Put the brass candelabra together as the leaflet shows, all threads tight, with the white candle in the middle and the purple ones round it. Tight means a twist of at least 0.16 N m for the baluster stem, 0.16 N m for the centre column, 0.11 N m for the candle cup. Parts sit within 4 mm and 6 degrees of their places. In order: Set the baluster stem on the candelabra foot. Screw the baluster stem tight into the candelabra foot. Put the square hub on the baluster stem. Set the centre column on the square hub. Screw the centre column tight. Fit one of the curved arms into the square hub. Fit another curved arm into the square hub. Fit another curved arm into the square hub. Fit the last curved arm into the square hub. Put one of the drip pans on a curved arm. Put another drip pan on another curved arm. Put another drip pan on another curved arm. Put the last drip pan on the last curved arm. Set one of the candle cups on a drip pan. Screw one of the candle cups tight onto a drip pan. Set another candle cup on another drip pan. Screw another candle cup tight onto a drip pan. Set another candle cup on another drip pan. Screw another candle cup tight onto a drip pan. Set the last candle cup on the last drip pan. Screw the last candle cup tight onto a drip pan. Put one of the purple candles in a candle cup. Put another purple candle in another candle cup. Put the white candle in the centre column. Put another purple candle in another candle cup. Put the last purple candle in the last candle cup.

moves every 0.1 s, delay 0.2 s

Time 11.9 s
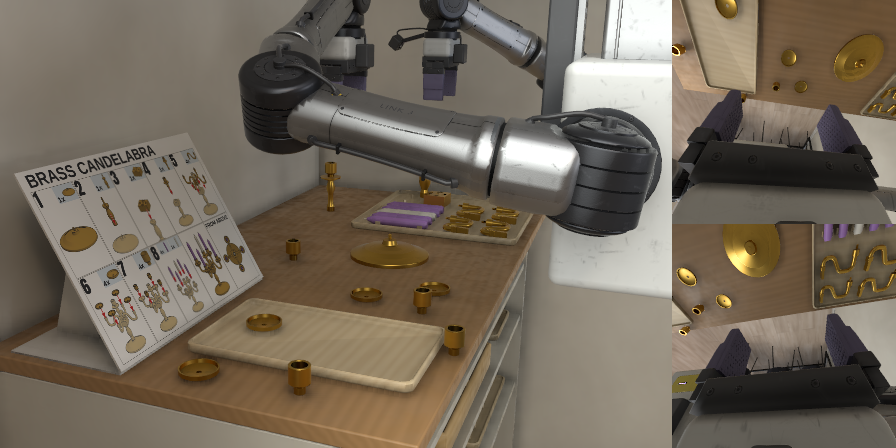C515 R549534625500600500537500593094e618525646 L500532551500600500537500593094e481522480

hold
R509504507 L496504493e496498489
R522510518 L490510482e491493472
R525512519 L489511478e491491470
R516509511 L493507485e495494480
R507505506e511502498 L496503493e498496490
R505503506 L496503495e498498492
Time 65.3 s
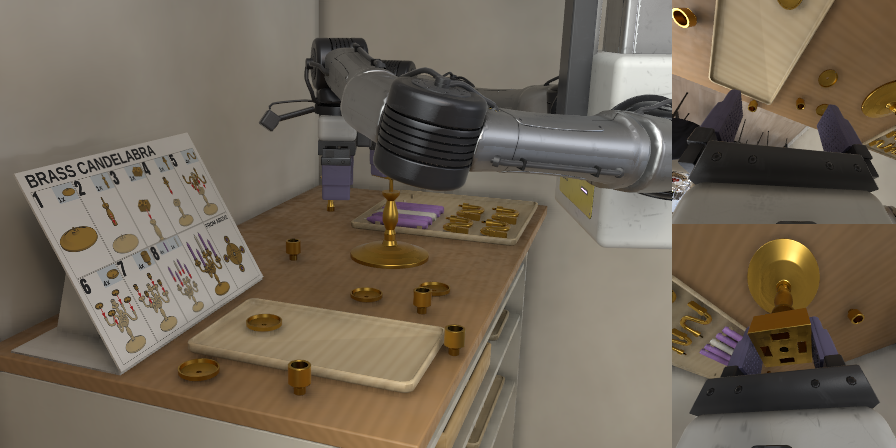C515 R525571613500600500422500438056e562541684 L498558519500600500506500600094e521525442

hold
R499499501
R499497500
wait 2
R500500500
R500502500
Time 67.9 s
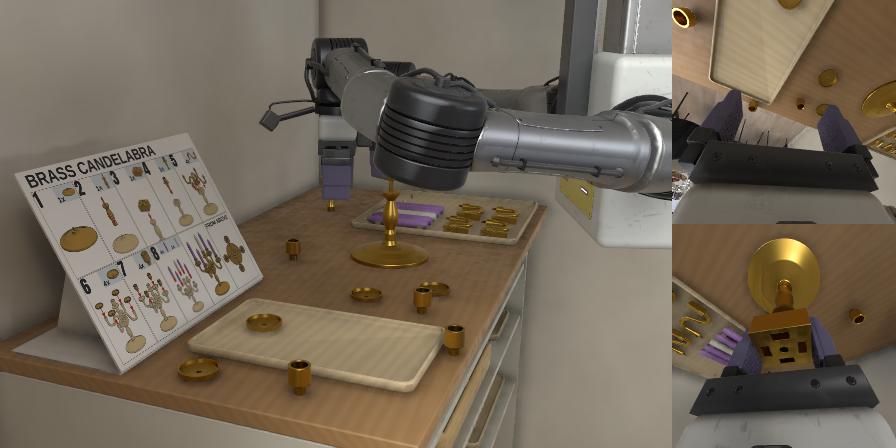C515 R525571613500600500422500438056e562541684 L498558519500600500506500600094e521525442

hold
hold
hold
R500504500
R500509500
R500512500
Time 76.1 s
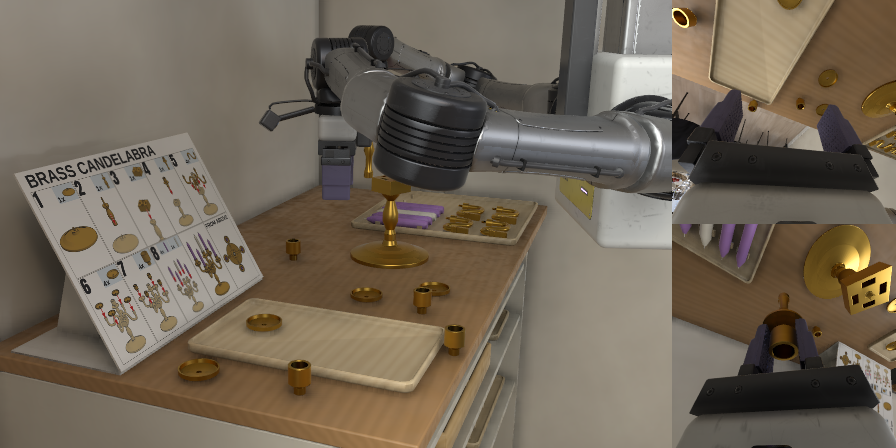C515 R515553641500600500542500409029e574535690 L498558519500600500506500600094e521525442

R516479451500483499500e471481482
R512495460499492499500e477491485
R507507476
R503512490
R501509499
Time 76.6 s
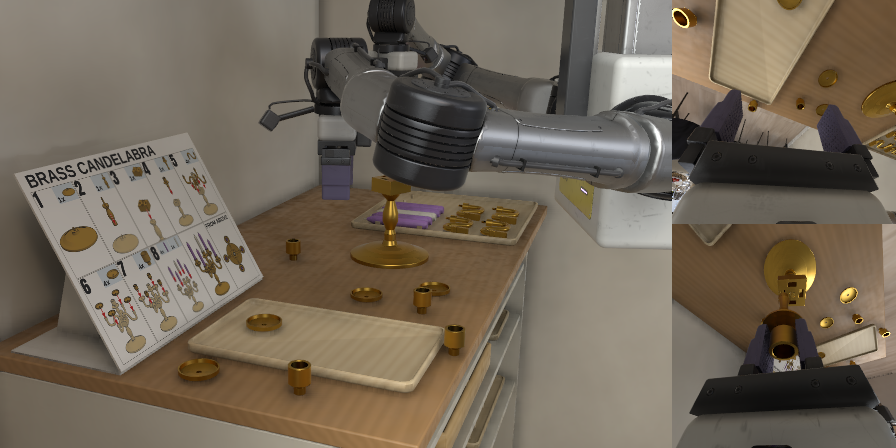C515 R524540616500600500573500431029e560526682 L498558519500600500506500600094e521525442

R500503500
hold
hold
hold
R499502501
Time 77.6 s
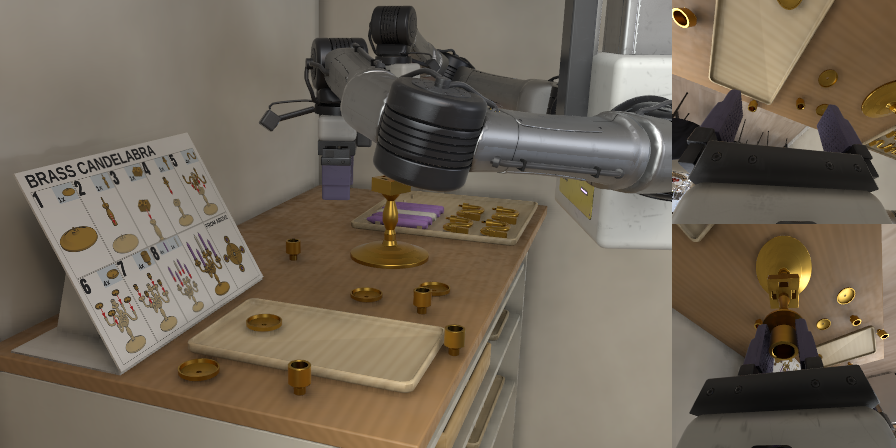C515 R524546613500600500573500432029e559528681 L498558519500600500506500600094e521525442

hold
hold
R499499501500500500500
hold
hold
R499501501
R499502501
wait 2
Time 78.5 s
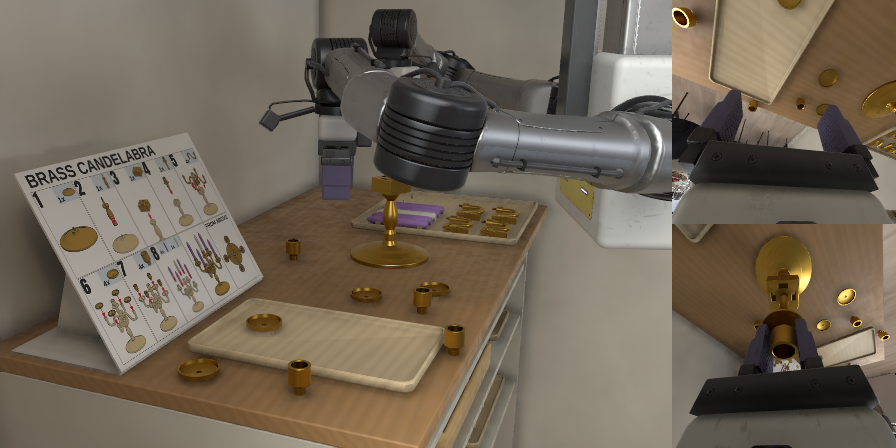C515 R525547613500600500573500432029e559529682 L498558519500600500506500600094e521525442

R499503501500524500500
R499503501500548500500e506489502
R499503501500560500500e509483503
R499503501500560500500
R500503501500561500500
R500503500500561500500e504493501
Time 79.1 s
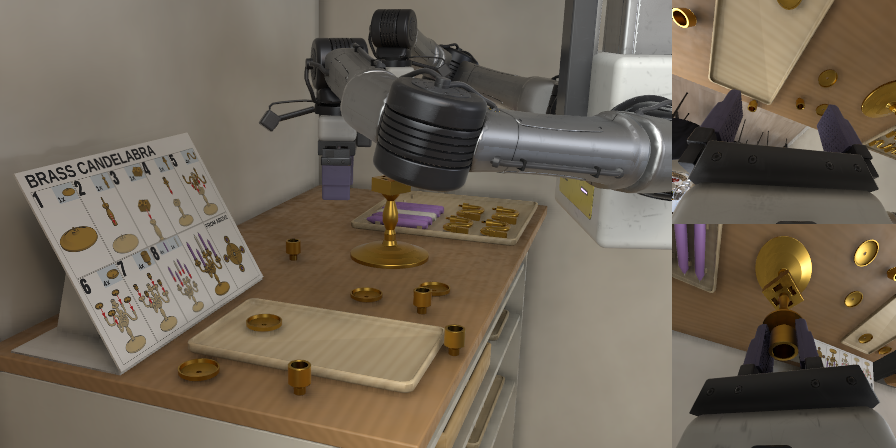C515 R524547613500600500517500402029e561525682 L498558519500600500506500600094e521525442

R500503500500561500500
R500503500500561500500
R500503500500561500500
R500503500500561500500e504494501
R500503500500561500500
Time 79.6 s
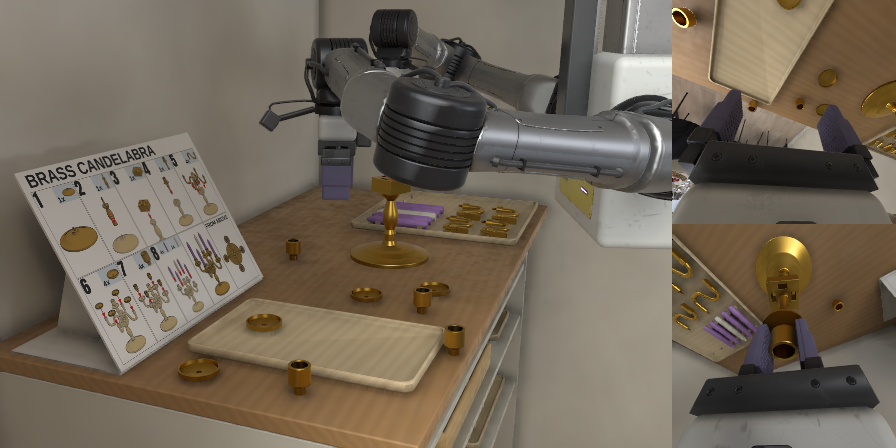C515 R525547614500600500421500439029e563521683 L498558519500600500506500600094e521525442

R500503500500561500500
R499503499500561500500e503494501
R499503499500560500500
R499503499500560500500
R499503499500561500500e503494500
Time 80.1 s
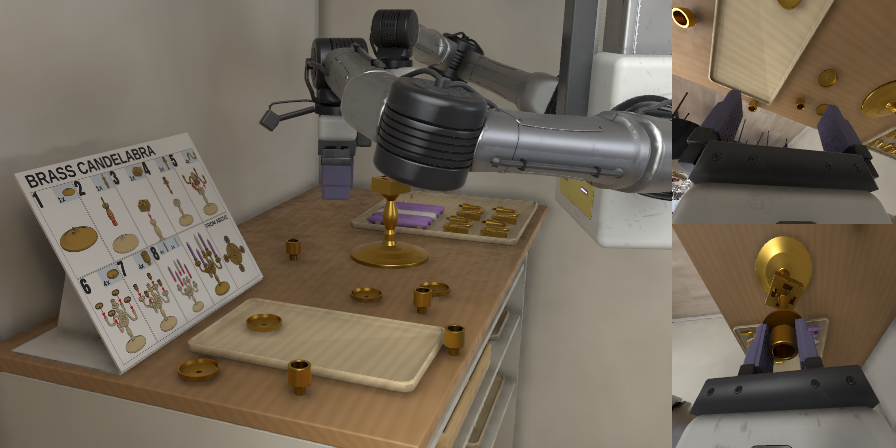C515 R525547614500600500409500541029e564518683 L498558519500600500506500600094e521525442

R499503500500561500500
R499503500500561500500
R498503500500561500500e503493500
R498503500500561500500
R498503500500561500500
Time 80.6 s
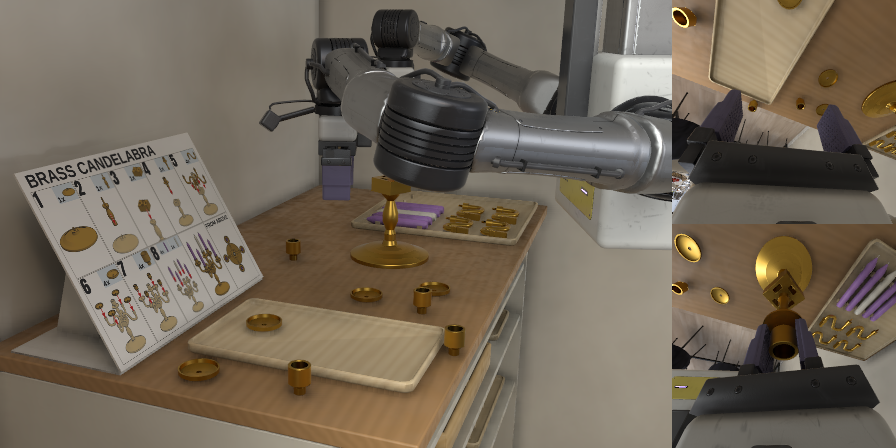C515 R525547613500600500493500600029e566515683 L498558519500600500506500600094e521525442

R498503500500561500500
R498503500500561500500e503493499
R498503500500561500500
R498503501500561500500
R498504501500557500514e503494500
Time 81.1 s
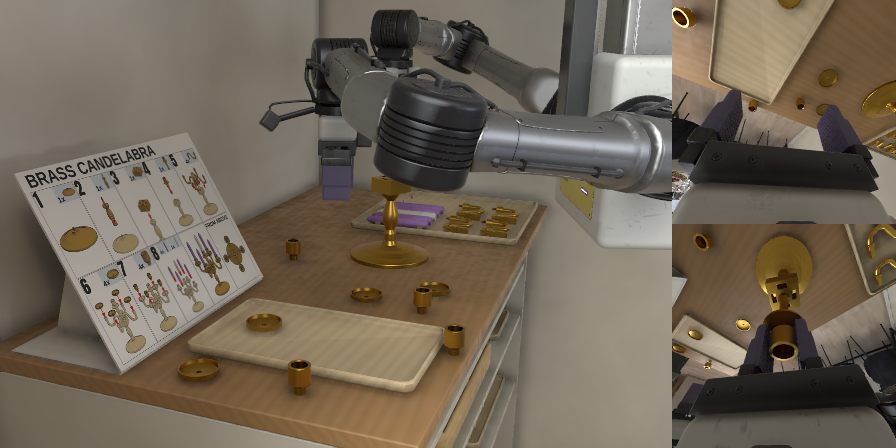C515 R525547613500600500584500554029e567511682 L498558519500600500506500600094e521525442

R499504501500537500508
R499504501500515500500
hold
hold
hold
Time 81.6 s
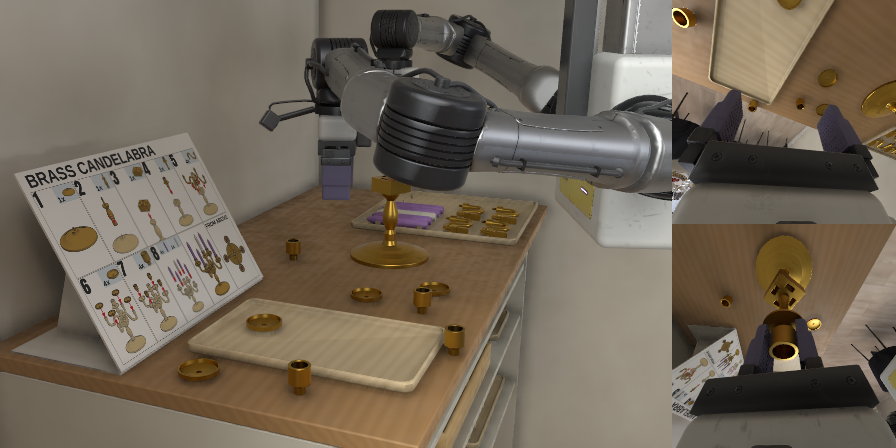C515 R525547613500600500600500491033e568508682 L498558519500600500506500600094e521525442

hold
hold
R501498500500476500500
R501497500500451500500
R501498500500438500500e498506501
R500499500500437500500
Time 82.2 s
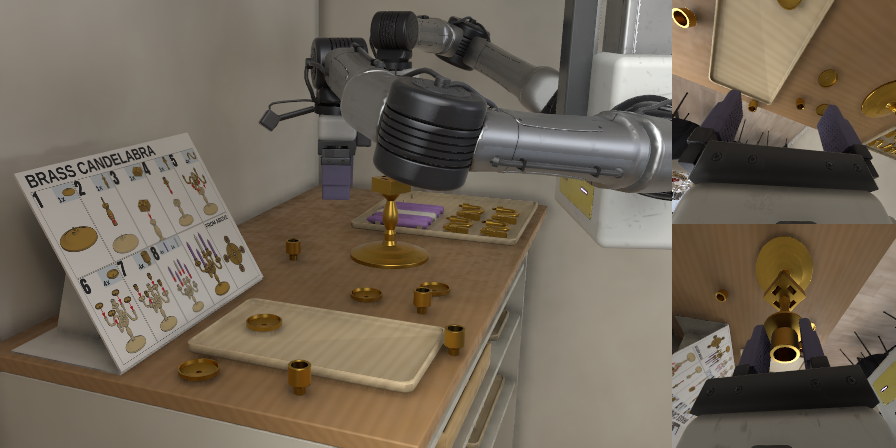C515 R525548613500600500599500513037e568509682 L498558519500600500506500600094e521525442

R500500500500438500500
R500500500500438500500e497507501
R500500500500438500500
R500500500500438500500
R500501500500438500500e497507500
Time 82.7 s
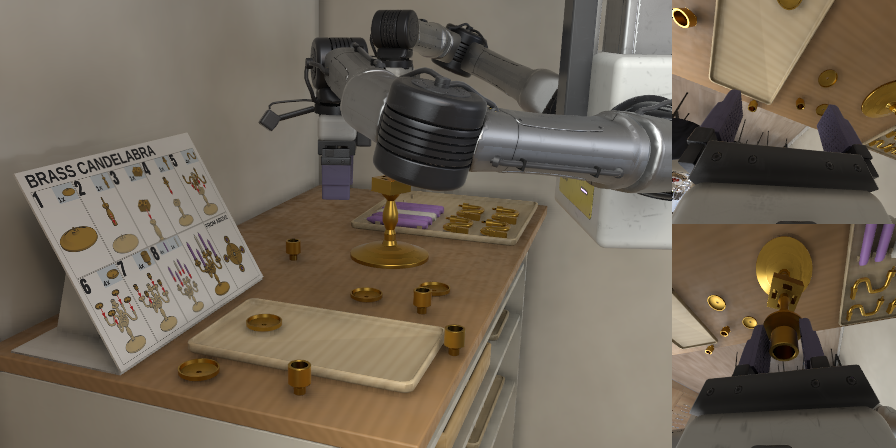C515 R525547613500600500531500595037e567513683 L498558519500600500506500600094e521525442

R500500500500438500500
R500500500500438500500
R500500500500437500500e497506500
R500500499500437500500
R500500500500438500500
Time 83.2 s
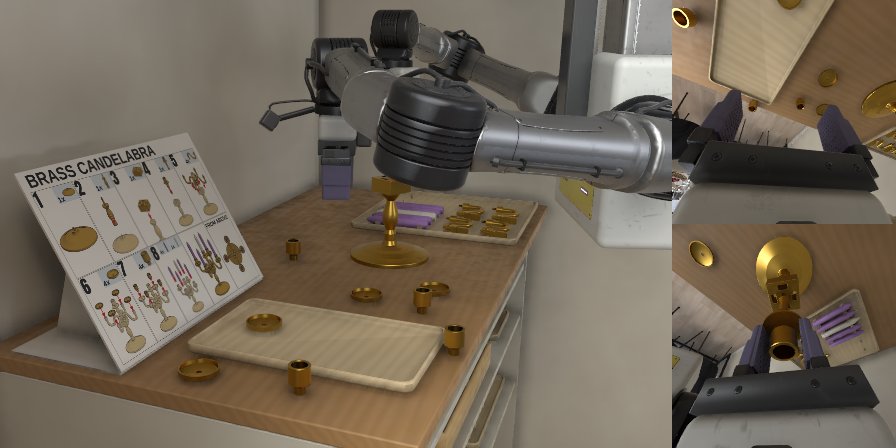C515 R525547613500600500428500569037e565517683 L498558519500600500506500600094e521525442

R500500500500438500500e498505500
R500500500500438500500
R500500500500438500500
R500501500500438500500
R500501500500437500500e498505500
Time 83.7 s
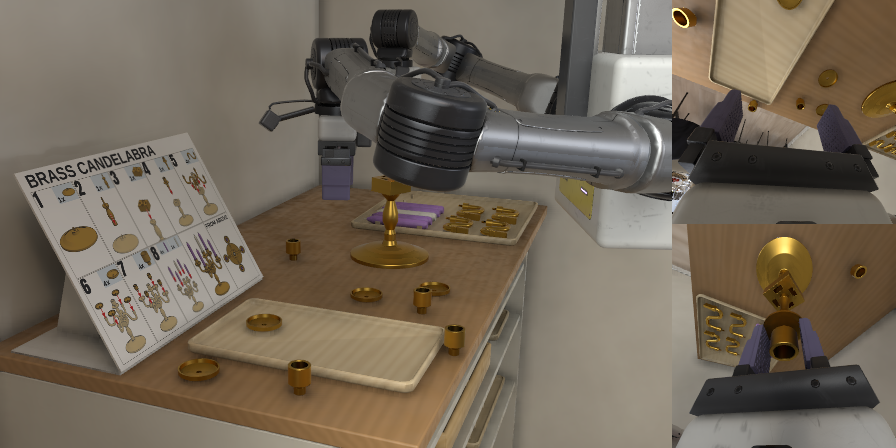C515 R525547613500600500406500465037e563520683 L498558519500600500506500600094e521525442

R500500500500437500500
R500499500500438500500
R500500500500442500487
R500500500499462500500
R500500500500485500500
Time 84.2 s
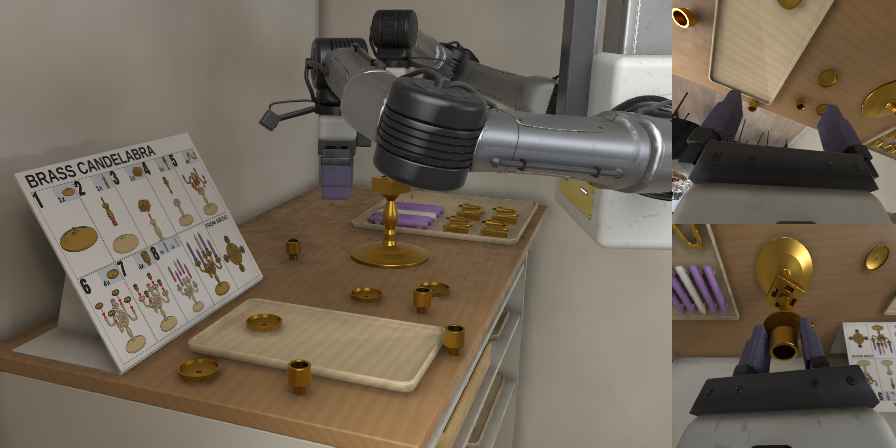C515 R525547613500600500491500400037e562523682 L498558519500600500506500600094e521525442

R500500500500498500500e502496501
Re502496501
hold
R500500500500504500500
R500500500500525500500
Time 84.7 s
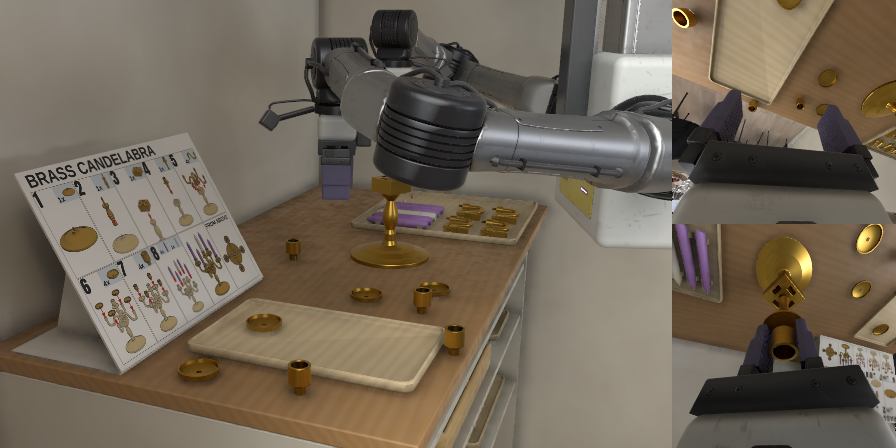C515 R525547613500600500514500401030e561524682 L498558519500600500506500600094e521525442

R500500500500548500500
R500500500500560500500
R500500500500562500500e504492501
R500500500500562500500
R500500500500563500500
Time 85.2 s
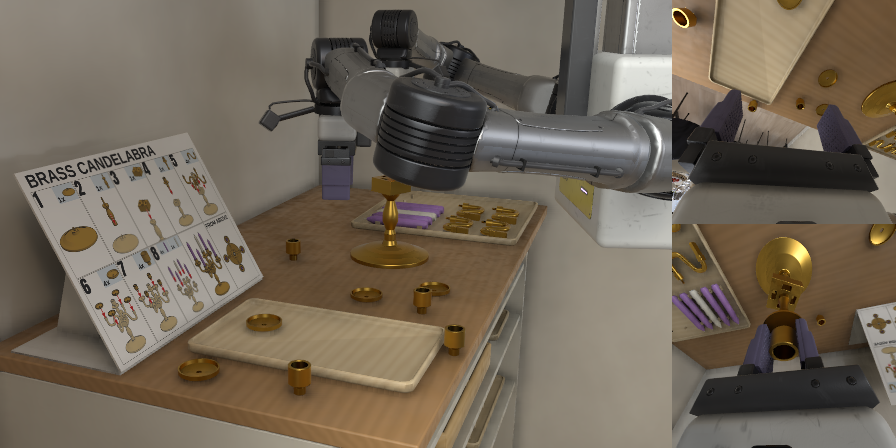C515 R525547613500600500448500414030e562523683 L498558519500600500506500600094e521525442

R500500500500563500500e504491500
R500500500500562500500
R500500500500562500500
R500500499500563500500
R500500500500562500500e502493499
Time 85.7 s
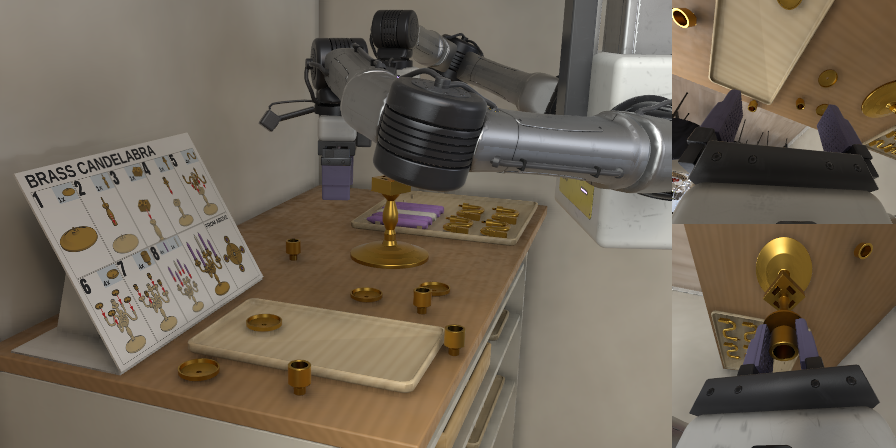C515 R525547613500600500400500509030e564519683 L498558519500600500506500600094e521525442

R500500500500562500500
R500500500500563500500
R500500500500563500500e503492499
R500500500500563500500
R500500500500563500500
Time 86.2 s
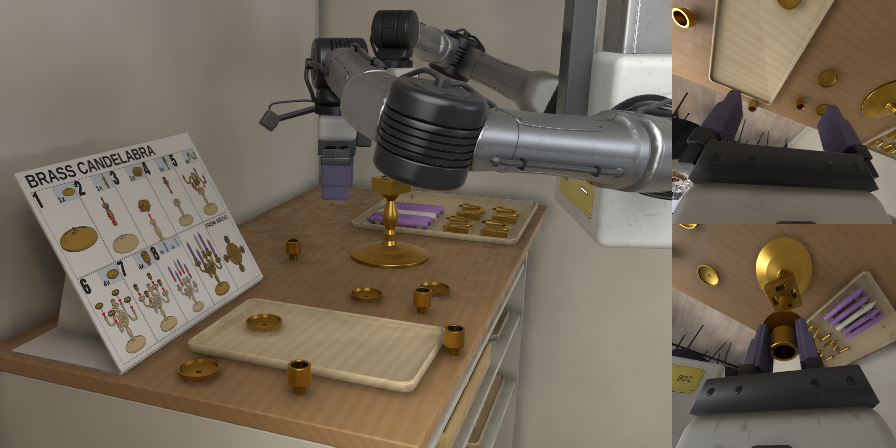C515 R525547613500600500465500594030e565516683 L498558519500600500506500600094e521525442

R500500500500562500500e503492499
R500500500500562500500
R500500500500562500500
R500500500500562500500e503492499
R500500500500562500500
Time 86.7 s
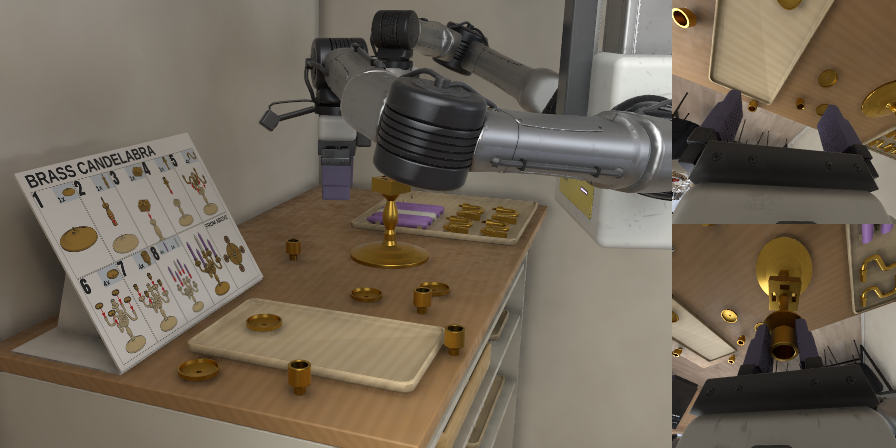C515 R525547613500600500569500572030e567512683 L498558519500600500506500600094e521525442

R500500500500559500515
R500500500500538500508
R500500500500515500500
hold
hold
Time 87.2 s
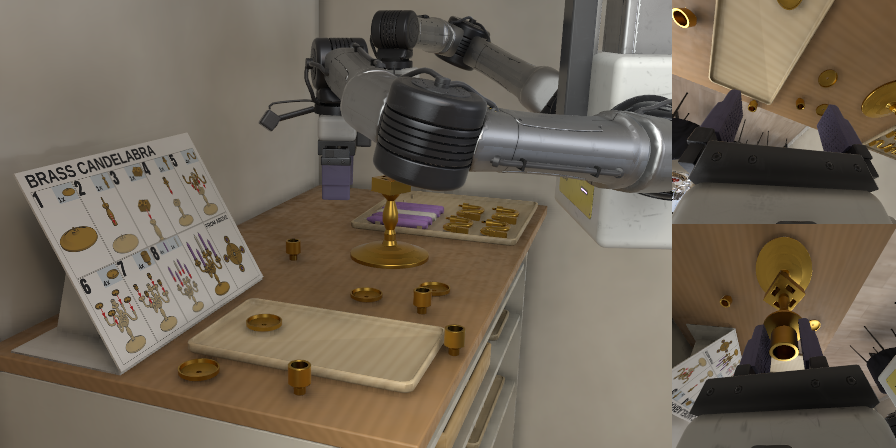C515 R525547613500600500600500491039e568509682 L498558519500600500506500600094e521525442

hold
R500500500500475500500e500501500
R500500500500450500500
R500500500500438500500
R500501500500437500500e497507501
R500501500500437500500
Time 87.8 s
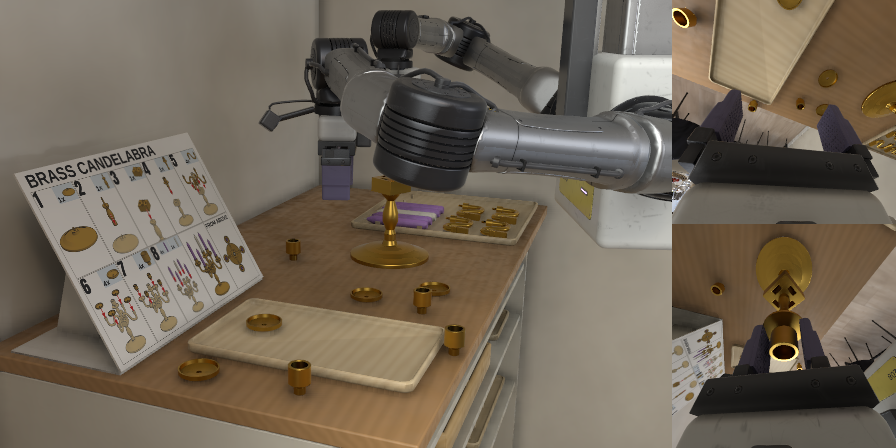C515 R525547613500600500597500524038e568510682 L498558519500600500506500600094e521526442

R500500500500438500500
R500500500500438500500e497507500
R500500500500438500500
R500500500500438500500
R500500500500438500500e497505499
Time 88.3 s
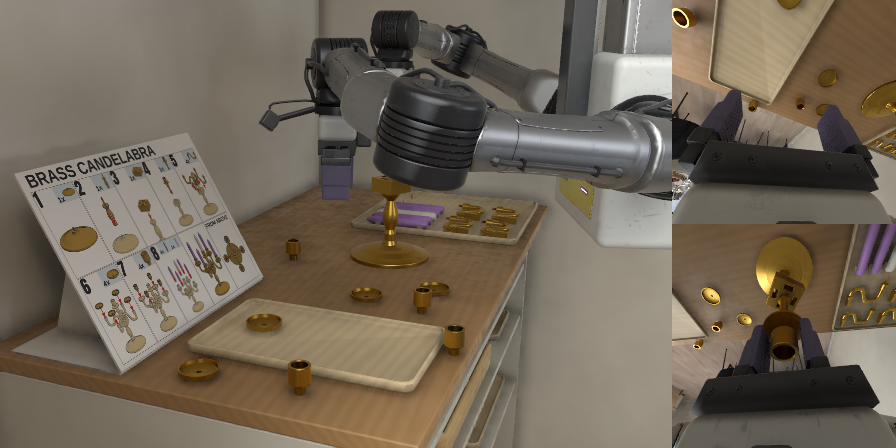C515 R525547613500600500520500598038e566514683 L498558519500600500506500600094e521525442

R500500500500438500500
R500500500501437500500
R500500500501437500500e496507500
R500500500500438500500
R500500500500438500500e498505500
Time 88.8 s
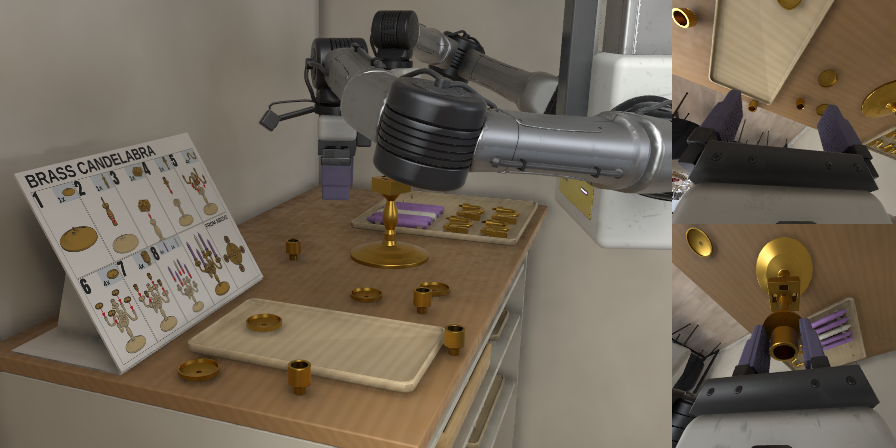C515 R525547613500600500420500560038e565518683 L498558519500600500506500600094e521525442

R500501500500438500500
R500500500500438500500
R500500500500438500500e498505500
R500500500500438500500
R500500500500437500500
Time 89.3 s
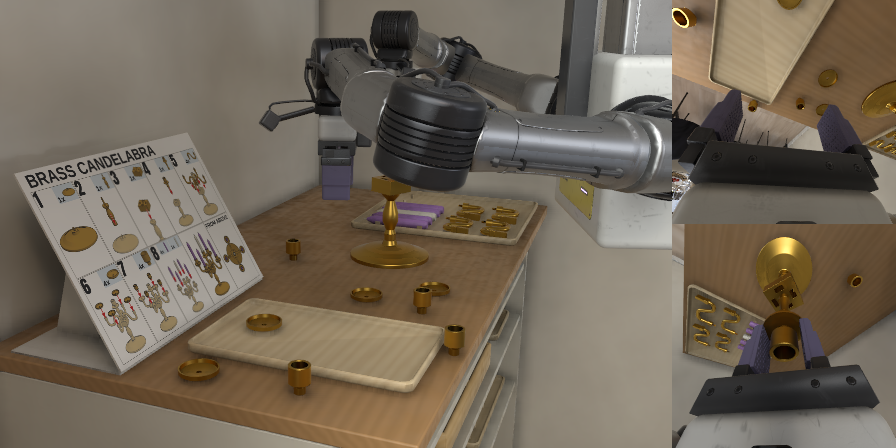C515 R525547613500600500411500454038e563521683 L498558519500600500506500600094e521525442

R500500500500437500500
R500500500500442500486e498505500
R500500500500463500500
R500500500500485500500
hold
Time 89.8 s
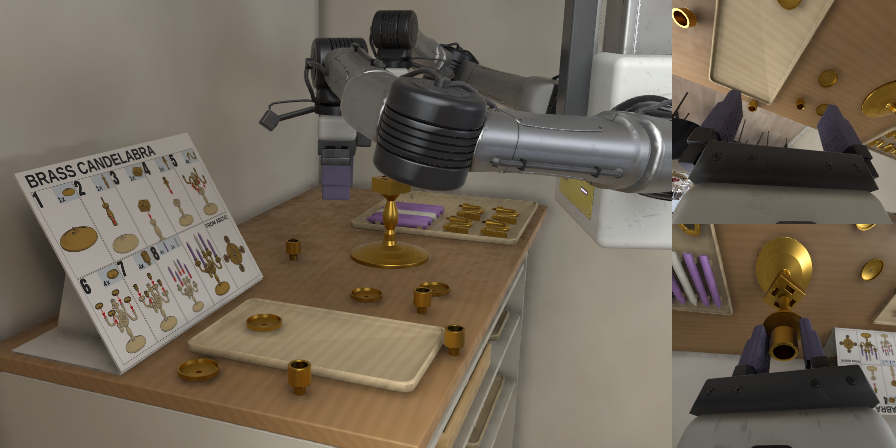C515 R525547613500600500501500400038e561524683 L498558519500600500506500600094e521525442

hold
hold
R500500500500505500500
R500500500500525500500
R500500500500548500500
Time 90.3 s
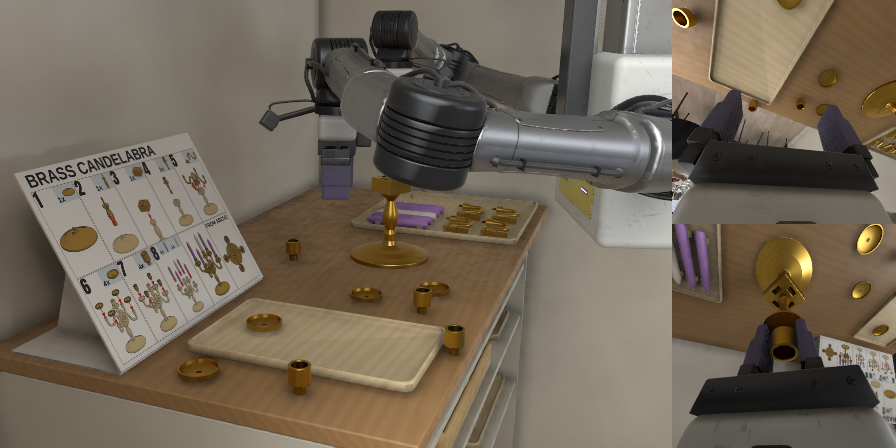C515 R525547613500600500514500401030e561524682 L498558519500600500506500600094e521525442

R500500500500560500500e504492501
R500500500500562500500
R500500500500563500500
R500500500500562500500
R500500500500562500500e503493500
